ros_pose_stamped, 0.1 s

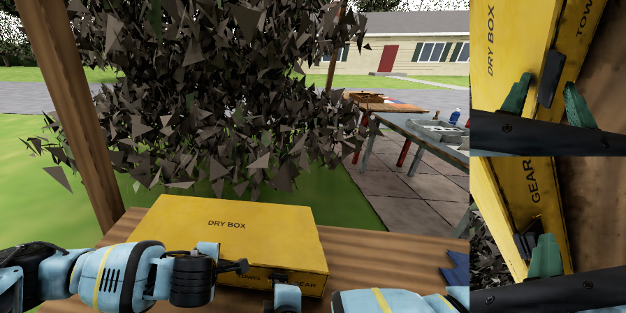R 487 46 89, 76 20 -61, -59 -16 -79, 0. L 489 225 104, 66 17 -73, -71 -18 -68, 45. Base. Head 22 26. Camera 167 34 604, 83 34 -44, 38 -93 0
right_pose: {position: {x: 0.4866, y: 0.0456, z: 0.0890}, orientation: {x: -0.712, y: 0.548, z: -0.268, w: 0.348}}
right_gripper: {position: 0.0000}
left_pose: {position: {x: 0.4890, y: 0.2247, z: 0.1045}, orientation: {x: -0.736, y: 0.569, z: -0.224, w: 0.290}}
left_gripper: {position: 0.0447}
base: {forward: 0.0000, left: 0.0000, turn_left: 0.000}
head: {pan: 0.385, tilt: 0.455}

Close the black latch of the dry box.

right_pose: {position: {x: 0.4935, y: 0.0473, z: 0.0940}, orientation: {x: -0.712, y: 0.548, z: -0.268, w: 0.348}}
left_pose: {position: {x: 0.4891, y: 0.2247, z: 0.0987}, orientation: {x: -0.738, y: 0.573, z: -0.217, w: 0.284}}
left_gripper: {position: 0.0436}
base: {forward: 0.0000, left: -0.0001, turn_left: 0.000}
